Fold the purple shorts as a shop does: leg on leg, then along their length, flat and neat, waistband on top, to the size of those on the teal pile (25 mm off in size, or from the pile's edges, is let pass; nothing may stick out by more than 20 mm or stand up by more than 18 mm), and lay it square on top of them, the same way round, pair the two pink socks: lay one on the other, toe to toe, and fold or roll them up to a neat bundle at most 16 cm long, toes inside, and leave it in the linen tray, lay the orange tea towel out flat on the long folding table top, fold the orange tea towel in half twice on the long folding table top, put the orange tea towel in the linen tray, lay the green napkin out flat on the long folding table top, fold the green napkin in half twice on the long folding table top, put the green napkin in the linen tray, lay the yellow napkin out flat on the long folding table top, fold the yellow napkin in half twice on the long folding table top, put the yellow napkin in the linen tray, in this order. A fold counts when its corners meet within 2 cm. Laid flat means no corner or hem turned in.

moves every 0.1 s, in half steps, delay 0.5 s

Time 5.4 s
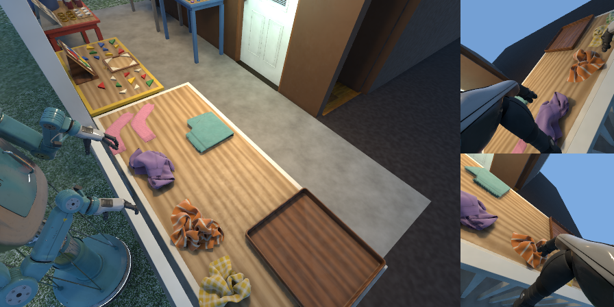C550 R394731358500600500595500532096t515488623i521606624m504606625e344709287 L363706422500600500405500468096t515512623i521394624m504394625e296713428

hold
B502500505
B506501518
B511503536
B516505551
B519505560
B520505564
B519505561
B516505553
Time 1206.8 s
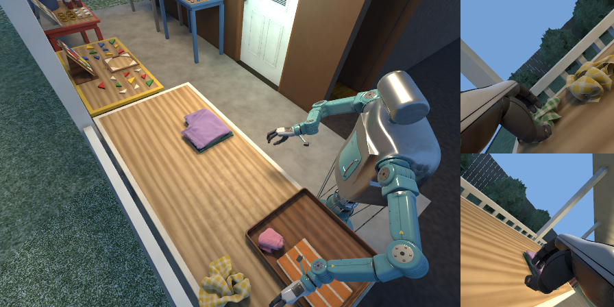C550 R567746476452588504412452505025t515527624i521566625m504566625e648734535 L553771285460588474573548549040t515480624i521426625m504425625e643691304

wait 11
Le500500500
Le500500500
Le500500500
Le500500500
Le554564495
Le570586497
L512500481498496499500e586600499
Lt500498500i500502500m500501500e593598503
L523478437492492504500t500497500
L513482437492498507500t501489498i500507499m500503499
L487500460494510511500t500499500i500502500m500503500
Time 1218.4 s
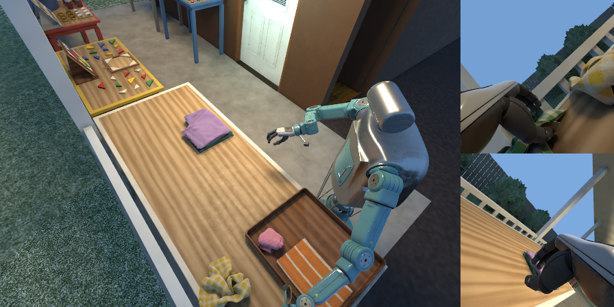C550 R567746476452588504412452505025t515527624i521566625m504566625e640744535 L528780268440578479573563526039t515480624i521425626m504426626e632740322

Lt500496499i500504499m500502499
Lt499501500i500498500m500499500
hold
hold
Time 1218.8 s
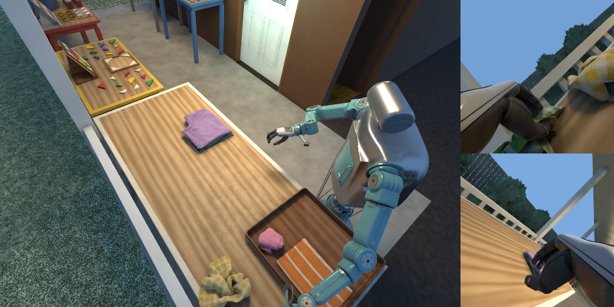C550 R567746476452588504412452505025t515527624i521566625m504566625e640744535 L530781268441578480574562526025t516473624i521434625m504433625e634740321

hold
L504502501t500498500i500502500m500503500
L510506503t500496500i500505500m500505500
L512508504499500502500m500505500
L509508504t500497500i500505500m500505500
L505506504t500497500i500505500m500505500
Li500505500m500505500
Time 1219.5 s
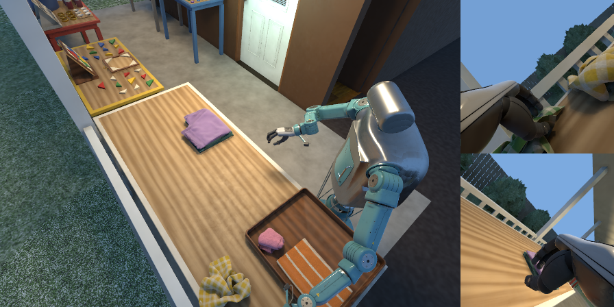C550 R567746476452588504412452505025t515527624i521566625m504566625e640744535 L530781268441578480574562526026t515474624i521433625m504433625e634740321

Lt500497500i500505500m500505500
Lt500497500i500505500m500505500
Lt500497501i500505500m500505500
Lt500497501i500506500m500505500
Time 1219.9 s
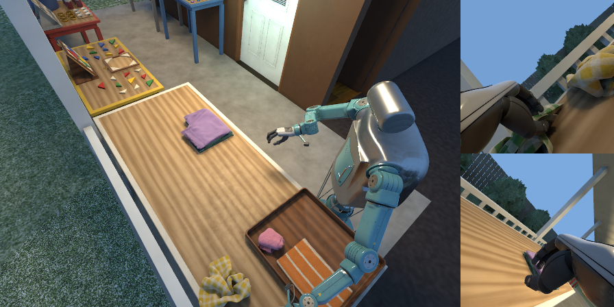C550 R567746476452588504412452505025t515527624i521566625m504566625e640744535 L532782269440578479573563526016t515469624i521438625m504439625e637742321

Lt500496500i500506500m500506500
Lt500494500i500506499m500506500
Lt500493499i500505498
hold
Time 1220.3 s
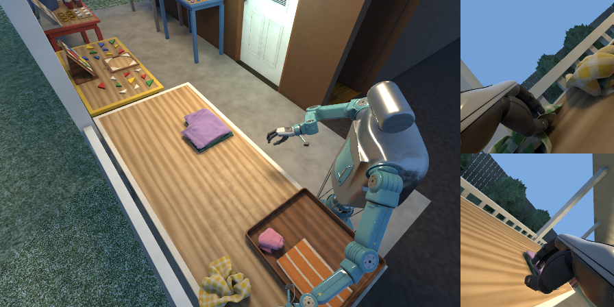C550 R567746476452588504412452505025t515527624i521566625m504566625e640744535 L532783269440578479573563526006t515466624i521445626m504445625e637742321

Lt500491497i499506498m501504498
Lt502482494i498512496m501507496
Lt503473489i497518492m501510494
Lt503471487i497519491m501511494
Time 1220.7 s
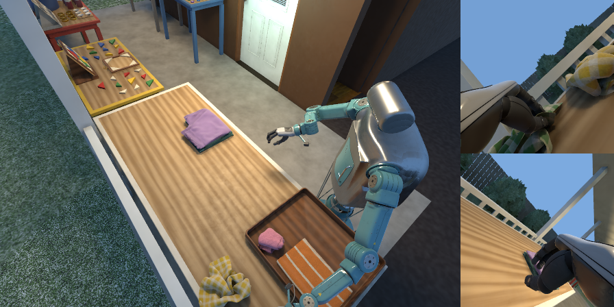C550 R567746476452588504412452505025t515527624i521566625m504566625e640744535 L532783269440578479573563526000t515464625i521450626m504451626e637742321

hold
Lt503471487m502509495
hold
hold
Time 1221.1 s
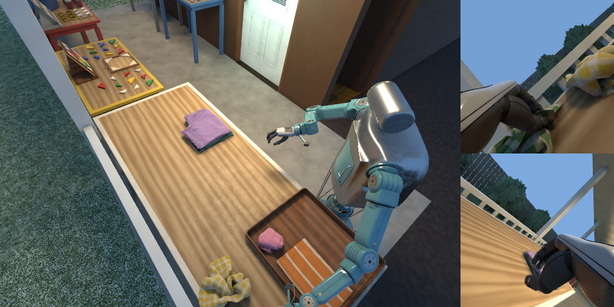C550 R567746476452588504412452505025t515527624i521566625m504566625e640744535 L532783269440578479573563526000t515462625i521451625m504452626e637742321

hold
hold
hold
hold
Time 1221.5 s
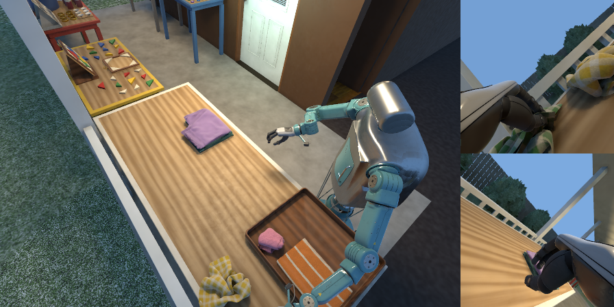C550 R567746476452588504412452505025t515527624i521566625m504566625e640744535 L532783269440578479573563526000t516461625i522452625m505453626e637742321

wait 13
L500496500
L501476498
L503452500
L500502500
hold
hold
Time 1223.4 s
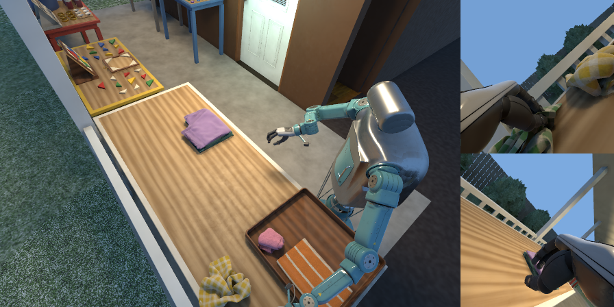C550 R567746476452588504412452505025t515527624i521566625m504566625e640744535 L532783269440578479573563526000t516461625i522452625m506453626e637742321

hold
hold
hold
hold
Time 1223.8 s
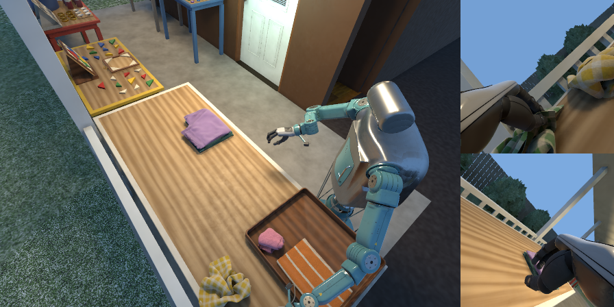C550 R567746476452588504412452505025t515527624i521566625m504566625e640744535 L532781269440578479573563526000t517461625i522452625m506453626e637741320

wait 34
L500498500t501474489i497517492m499509495
L502494501t501475490i497516493
L502492501t501476490i497515493m498508495
L500490500t500476490
L500488500t500477491i497514494
L502488501
L502488501t500478491i496513494
L502486501i494511495
L501486498i497513494
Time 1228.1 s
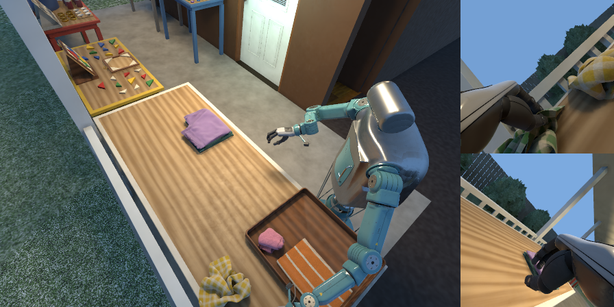C550 R567746476452588504412452505025t515527624i521566625m504566625e640744535 L532780269440578479573563526000t518462625i522452625m507452626e638740319

L500500500i502514494m499507496
hold
hold
hold
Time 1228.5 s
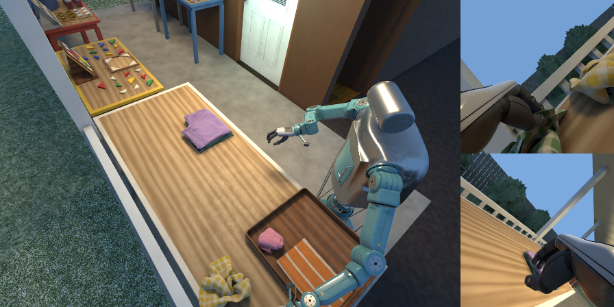C550 R567746476452588504412452505025t515527624i521566625m504566625e640744535 L532778269440578479573563526000t516461625i520451625m506452626e640737316

hold
hold
hold
hold
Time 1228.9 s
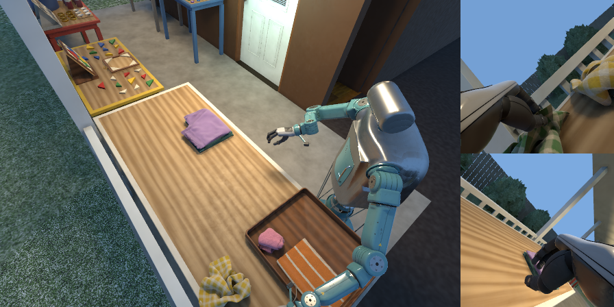C550 R567746476452588504412452505025t515527624i521566625m504566625e640744535 L533777269440578479573563526000t517462625i519451625m505453625e640737316

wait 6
Lt500480493i500512495m500506497
Lt500481493m500505497
Lt499482493i499511495
Lt499483494i498510496
Lm500504498
hold
Lt499484494
hold
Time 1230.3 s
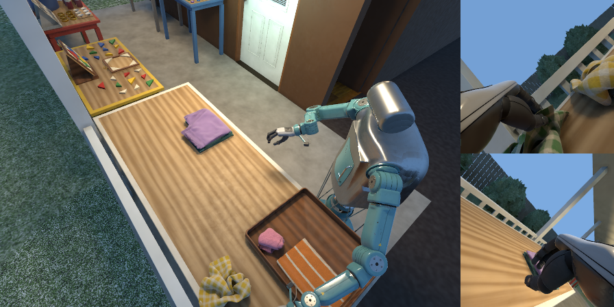C550 R567746476452588504412452505025t515527624i521566625m504566625e640744535 L533777269440578479573563526000t518462625i522452625m505454625e640737316

hold
L500498500t499484495
L500494500m500503498
L502490501i500509496
L502488501
L501488498
L500490500
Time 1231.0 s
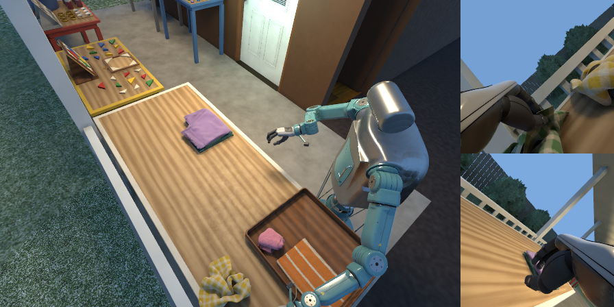C550 R567746476452588504412452505025t515527624i521566625m504566625e640744535 L533777269440578479573563526000t517463625i520451625m505454625e640737316

L500490500
L500488500
L502486501
L502488501
